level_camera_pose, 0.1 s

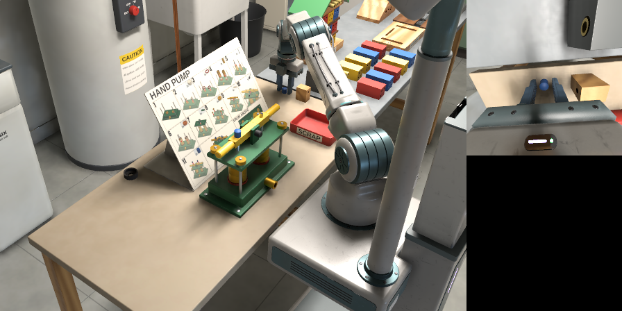R 185 950 1611, 0 100 0, 81 0 -59, 32. Base. Camera 965, 0 61 79, 100 0 0
R546738653500600500581500441032 B500500500

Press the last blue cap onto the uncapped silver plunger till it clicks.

hold
